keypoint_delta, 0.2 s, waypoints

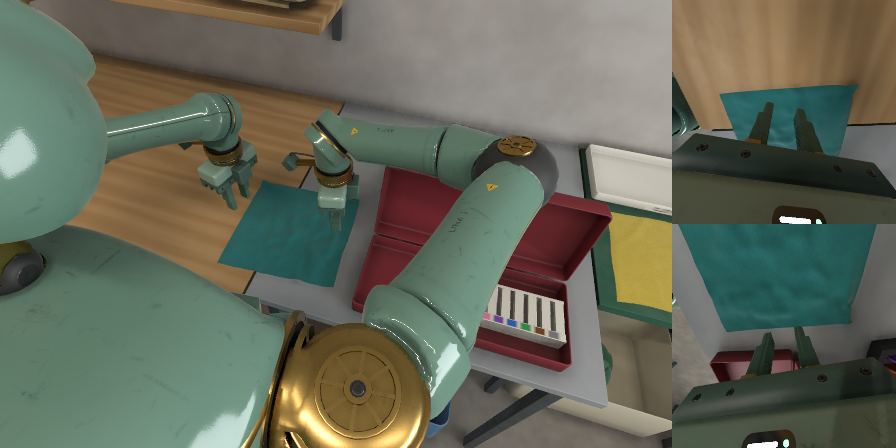R 8 605 498, 5 100 1, 11 -1 99, 30. L -203 605 552, 0 100 1, 55 -1 84, 30. Base. Camera 686, 1 78 62, 100 -1 0

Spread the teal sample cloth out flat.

R483493413484500500498501498 L474493416485500499510498488 B500500500
